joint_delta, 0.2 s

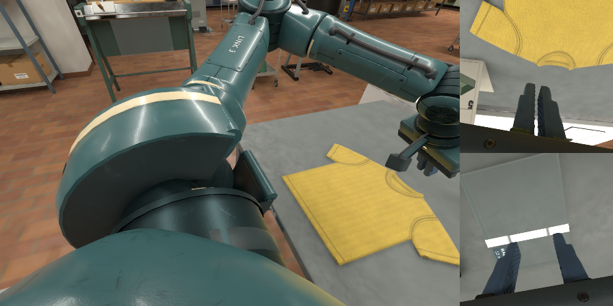R joints 84 49 -73 114 -89 103 -115, 411 -195 173, 0 0 -100, 1 100 0, 40. L joints 116 51 -116 113 72 -63 60, 528 224 184, 53 0 -85, 10 99 6, 6. Torso joints 379. Base. Head 72 43. Camera 55 79 492, 23 69 -68, 95 -31 0

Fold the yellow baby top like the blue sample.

R500501500500500500500500 L500499500500500500500502 B502533501
